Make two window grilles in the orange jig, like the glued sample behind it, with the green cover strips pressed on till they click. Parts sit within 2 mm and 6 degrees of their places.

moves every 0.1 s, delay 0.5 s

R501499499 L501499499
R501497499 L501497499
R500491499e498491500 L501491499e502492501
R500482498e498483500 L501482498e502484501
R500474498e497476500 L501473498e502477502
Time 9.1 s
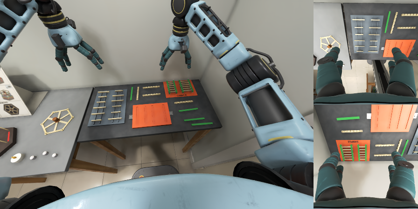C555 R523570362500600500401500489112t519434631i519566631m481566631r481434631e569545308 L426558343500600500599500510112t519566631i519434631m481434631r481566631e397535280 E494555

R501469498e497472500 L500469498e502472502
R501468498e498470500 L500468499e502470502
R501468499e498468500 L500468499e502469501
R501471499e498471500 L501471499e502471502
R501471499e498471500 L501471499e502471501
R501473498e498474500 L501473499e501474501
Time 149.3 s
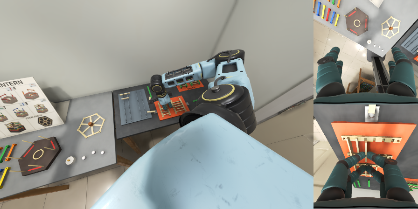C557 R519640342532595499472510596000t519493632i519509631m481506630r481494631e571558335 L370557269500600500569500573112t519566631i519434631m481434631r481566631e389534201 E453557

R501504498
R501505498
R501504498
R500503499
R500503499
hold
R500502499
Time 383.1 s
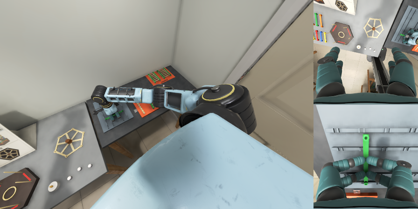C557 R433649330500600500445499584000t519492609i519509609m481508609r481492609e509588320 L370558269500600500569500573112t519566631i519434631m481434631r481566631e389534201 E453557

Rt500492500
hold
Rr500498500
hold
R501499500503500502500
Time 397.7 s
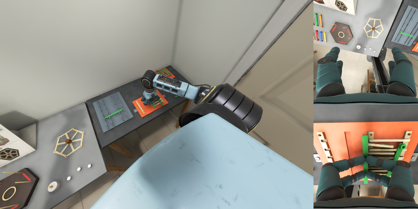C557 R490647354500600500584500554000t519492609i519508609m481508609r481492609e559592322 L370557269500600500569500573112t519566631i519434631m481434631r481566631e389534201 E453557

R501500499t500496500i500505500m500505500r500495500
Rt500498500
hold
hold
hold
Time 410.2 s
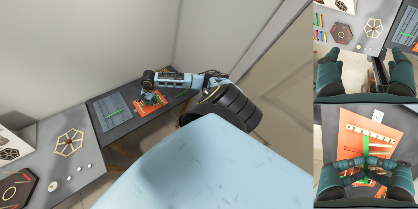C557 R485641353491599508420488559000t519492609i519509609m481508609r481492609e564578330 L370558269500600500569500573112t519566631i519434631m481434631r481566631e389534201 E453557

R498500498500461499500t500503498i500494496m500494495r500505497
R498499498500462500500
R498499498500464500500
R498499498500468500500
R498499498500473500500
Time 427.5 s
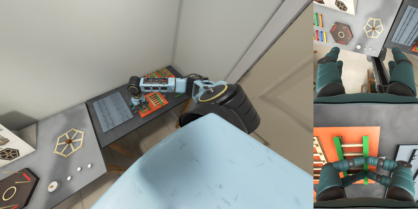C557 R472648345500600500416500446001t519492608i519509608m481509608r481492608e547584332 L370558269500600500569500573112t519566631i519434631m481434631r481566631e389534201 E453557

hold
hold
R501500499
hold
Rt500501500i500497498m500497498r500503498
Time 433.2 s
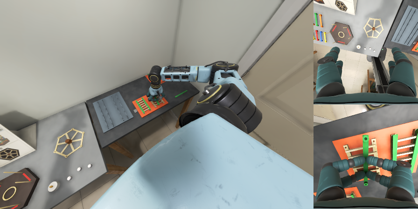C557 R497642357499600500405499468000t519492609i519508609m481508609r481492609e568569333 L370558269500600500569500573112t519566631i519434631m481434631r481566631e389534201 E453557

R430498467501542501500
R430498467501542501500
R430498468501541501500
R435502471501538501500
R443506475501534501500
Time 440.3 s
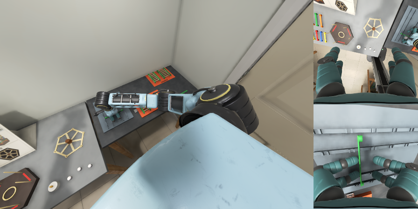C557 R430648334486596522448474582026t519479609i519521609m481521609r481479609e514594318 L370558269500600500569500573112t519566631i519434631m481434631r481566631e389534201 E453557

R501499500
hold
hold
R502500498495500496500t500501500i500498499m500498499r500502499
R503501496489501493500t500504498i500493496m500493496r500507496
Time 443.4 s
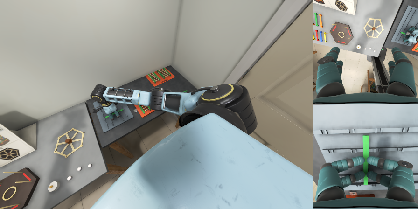C557 R431650332499600501447499585003t519491608i519510608m481510608r481490608e506590317 L370558269500600500569500573112t519566631i519434631m481434631r481566631e389534201 E453557

R502491499
R502484499m500497498
R510478502500494500500
R522474508500484500500
R537477515500472499500
R551483521500462499500e547496528
R560491524499455499500
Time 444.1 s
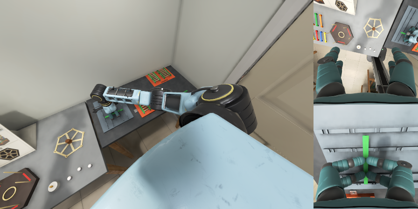C557 R431649332499600501447499585001t519492608i519509608m481508608r481492608e506590317 L370558269500600500569500573112t519566631i519434631m481434631r481566631e390534201 E453557

R566495525499451499500
R568498525499450499500
R568499525500450499500
R567500525500450499500
R567500525500450499500
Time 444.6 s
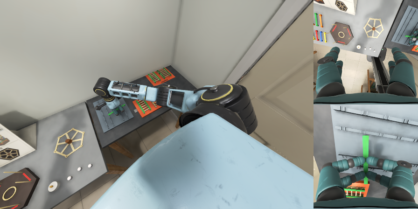C557 R439641336499600501429498571001t519492608i519509608m481508608r481492608e516590323 L370558269500600500569500573112t519566631i519434631m481434631r481566631e390534201 E453557

R566501526499450499500
R565503526499451499500
R558507524500458499500
R546513519500469499500
R531515513500481499500
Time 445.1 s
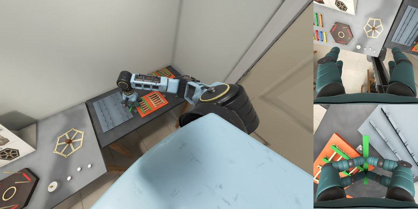C557 R464640346499600501401499513000t519492608i519508608m481508608r481492608e540585332 L370558269500600500569500573112t519566631i519434631m481434631r481566631e389534201 E453557

R517513507500490499500
R508509503
R503505500
Rm500498499
R501501499
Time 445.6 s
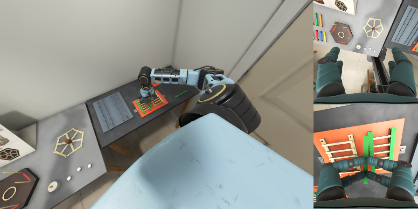C557 R487642355499600500411499454000t519492608i519508608m481508608r481492608e560574334 L370558269500600500569500573112t519566631i519434631m481434631r481566631e389534201 E453557

hold
hold
hold
hold
hold
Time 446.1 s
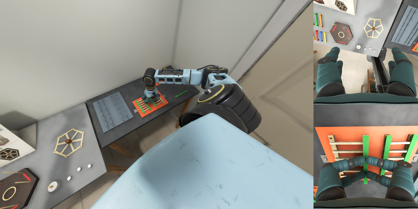C557 R491646357500600500416500446000t519492608i519508608m481508608r481492608e563574333 L370558269500600500569500573112t519566631i519434631m481434631r481566631e389534201 E453557

R499499498
hold
hold
hold
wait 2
R501502500
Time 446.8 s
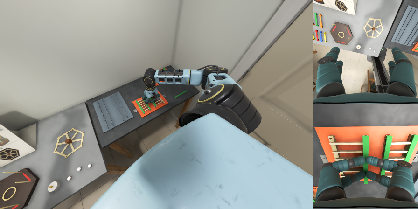C557 R491646357500600500416500446001t519492608i519509608m481508608r481492608e563574333 L370558269500600500569500573112t519566631i519434631m481434631r481566631e389534201 E453557

R501504500500499500500
R501505500
R500505500
R500504500
R500504499
R501504499
R501504499
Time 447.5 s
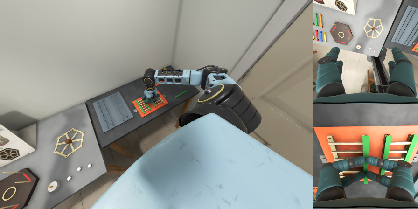C557 R491646357500600500416500446001t519492608i519509608m481508608r481492608e562574333 L370558269500600500569500573112t519566631i519434631m481434631r481566631e389534201 E453557

hold
R501504499
hold
R500500500
Ri500498499m500497498
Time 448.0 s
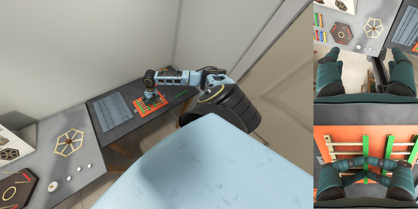C557 R491648357500600500416500445001t519492608i519509608m481508608r481492608e562575333 L370558269500600500569500573112t519566631i519434631m481434631r481566631e389534201 E453557

hold
hold
R501500499
hold
hold
R501499499t500501499i500499499m500499499r500501499
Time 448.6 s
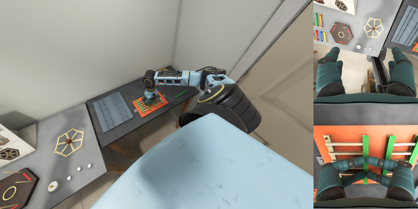C557 R491649358500600500416500445001t519492608i519509608m481508608r481492608e562575333 L370558269500600500569500573112t519566631i519434631m481434631r481566631e389534202 E453557

Rt500499500i500501500m500501500r500499500
R501498499t500497500i500503500m500503500r500497500
Rt500495500i500505500m500505500r500495500
R502493500t500491501i500509501m500509501r500491501
R505486501t500492501m500508501r500492501
R516480505500508500500
R531479510500521500500i500503500
R545484515500534500500
R554489517500542500500i500501500r500499500
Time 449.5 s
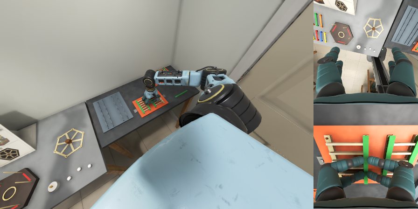C557 R491648357500600500416500445006t519489608i519511608m481511608r481489608e562575333 L370558269500600500569500573112t519566631i519434631m481434631r481566631e389534201 E453557

R558495518500545500500
R559497519500546500500
R559498519500546500500
R560497520500546500500
R560497520500546500500
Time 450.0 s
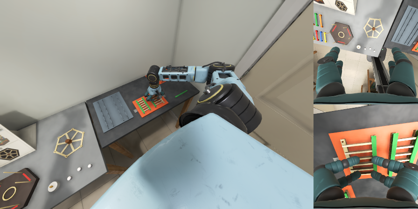C557 R499642360500600500408500460021t519481609i519519609m481519609r481482609e569568333 L370558269500600500569500573112t519566631i519434631m481434631r481566631e389534201 E453557

R560498520500546500500
R559504519500546500500
R557511518500546500500
R547520515500540500500
R533527510500530499500
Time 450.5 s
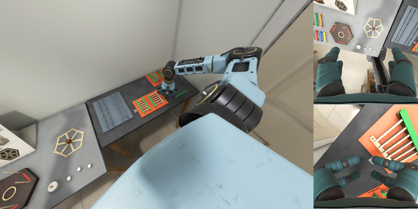C557 R521641368499600500402499520022t519481609i519519609m481519609r481481609e579551331 L370558269500600500569500573112t519566631i519434631m481434631r481566631e389534201 E453557

R518528505500518499500
R509523502
R503515500501504500500
R501509499501501500500
R500505498
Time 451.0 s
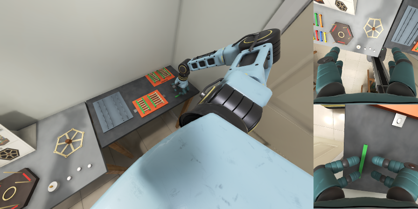C557 R544644375499600500432499573022t519481609i519519609m481519609r481481609e582540329 L370558269500600500569500573112t519566631i519434631m481434631r481566631e389534201 E453557

hold
hold
hold
hold
Rt500505500i500495500m500495500r500505500
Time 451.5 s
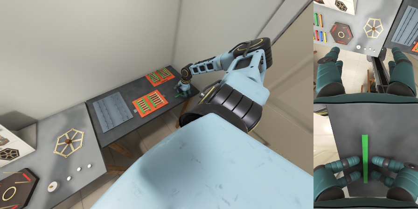C557 R548653377500600500445500584022t519481609i519519609m481519609r481481609e581546330 L370558269500600500569500573112t519566631i519434631m481434631r481566631e389534201 E453557

R499499498
Rt500505500i500495500m500495500r500505500
Rt500505500i500495500m500495500r500505500
Rt500505500i500495500m500495500r500505500
Rt500505500i500495500m500495500r500505500
Rt500505500i500495500m500495500r500505500
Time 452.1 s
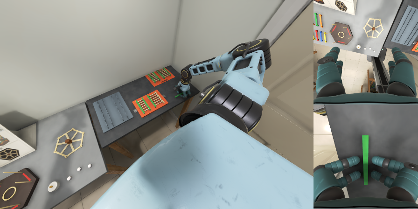C557 R548654377500600500445500583020t519482609i519518609m481518609r481482609e581547330 L370558269500600500569500573112t519566631i519434631m481434631r481566631e389534201 E453557

Rt500500499i500499499m500499499r500501499
Rt500501498i500497497m500497497r500502497
Rt500501498m500497497r500503497
R501499499t500502499i500497498m500497498r500503498
R501498499m500497499
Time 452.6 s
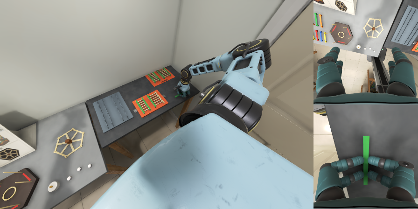C557 R548653377500600500445500583004t519490609i519511609m481510609r481489609e581547330 L370558269500600500569500573112t519566631i519434631m481434631r481566631e389534201 E453557

R501496499t500502499i500497498m500497498r500503498
R500494499
R500488498
R499482498500499500500i500497498
R492474497500489500500
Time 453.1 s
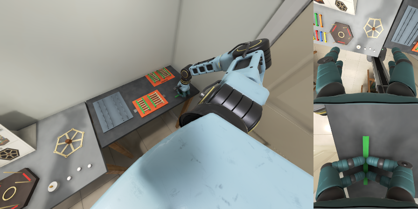C557 R548653377500600500445500583001t519492608i519509607m481508608r481491607e581547330 L370558269500600500569500573112t519566631i519434631m481434631r481566631e389534201 E453557

R483471495500478500500
R472473493500466500500
R465479490500459500500
R459487489500455500500
R457492488500454500500
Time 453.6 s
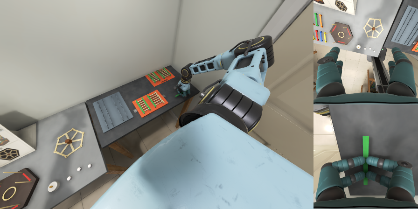C557 R548651377500600501445499583001t519492608i519509608m481508608r481491608e581544329 L370558269500600500569500573112t519566631i519434631m481434631r481566631e389534201 E453557

R457496488500453500500
R457498488500453500500
R457499488500453500500
R457500488500454500500
R456500489500454500500
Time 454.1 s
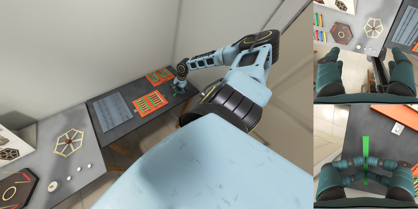C557 R538642374500600501416499554001t519492608i519509608m481508608r481491608e581541330 L370558269500600500569500573112t519566631i519434631m481434631r481566631e389534201 E453557

R457502489500455501500
R461506490501463501500
R468510491501473501500
R479511493501484500500
R489509496
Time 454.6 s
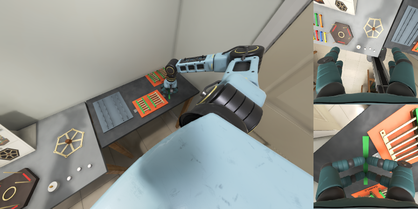C557 R521641370500600500400500493001t519492608i519509608m481508608r481491608e579553331 L370558269500600500569500573112t519566631i519434631m481434631r481566631e389534201 E453557

R496506497
R499504498
R501502499
hold
hold
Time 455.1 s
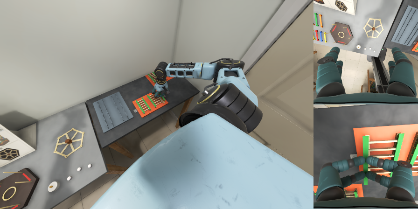C557 R506643367499600500414499448001t519492608i519509608m481508608r481491608e572566332 L370558269500600500569500573112t519566631i519434631m481434631r481566631e389534201 E453557

hold
hold
R500501498500499500500
R501502498
R501504498500498500500
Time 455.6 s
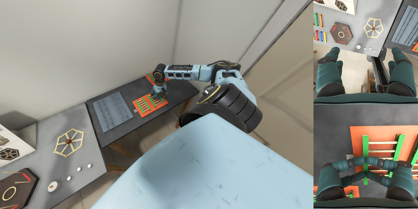C557 R505646366500600500416500446001t519492608i519509608m481508608r481491608e571567332 L370558269500600500569500573112t519566631i519434631m481434631r481566631e389534201 E453557

R501504498
R500504498
R500504498
R500503499
R501503499
R500503499
R500504499
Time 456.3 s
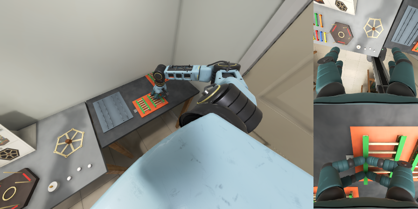C557 R505647366500600500416500445001t519492608i519509608m481508608r481491608e571568332 L370558269500600500569500573112t519566631i519434631m481434631r481566631e389534201 E453557

R500504499
R500504499
hold
hold
R500499499
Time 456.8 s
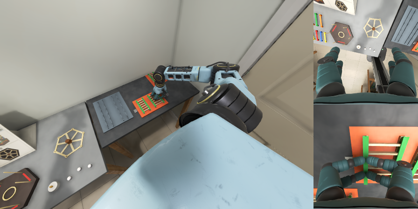C557 R505648366500600500417500445001t519492608i519509608m481508608r481491608e570569332 L370558269500600500569500573112t519566631i519434631m481434631r481566631e389534201 E453557

hold
hold
hold
hold
hold
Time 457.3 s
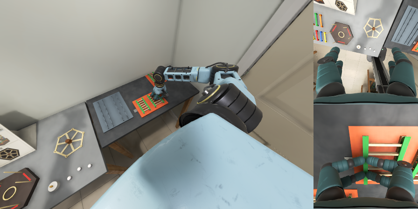C557 R505649367500600500417500445001t519492608i519508607m481508608r481491607e570569332 L370558269500600500569500573112t519566631i519434631m481434631r481566631e389534202 E453557

hold
R501499499t500501499i500499499m500498499r500502499
Rt500499500i500500499m500500499r500499500
R501498498t500498500i500502500m500502500r500498500
R501497498t500495500i500505500m500505500r500495500
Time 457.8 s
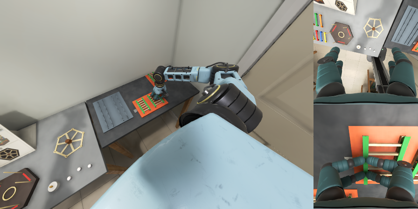C557 R505649366500600500417500445001t519492608i519509607m481508608r481491607e570569332 L370558269500600500569500573112t519566631i519434631m481434631r481566631e389534201 E453557

R500491498t500489501i500511501m500511501r500489501
R500484499t500489501i500511501m500512501r500489501
R500471499i500509501
R500460498i500505501
R502451492
R505447486
R508448478
